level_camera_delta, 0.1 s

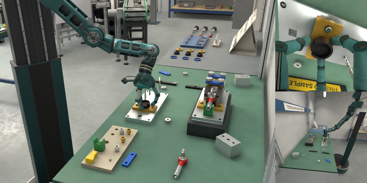R 24 648 1229, 2 100 0, 52 -1 85, 50, tips 0 -33 152, 28 16 152, -29 17 152. Base. Camera 699, -1 43 90, 100 2 0

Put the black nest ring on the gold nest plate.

R500488500500500500503t500500500i503502501m499501500 B500500500
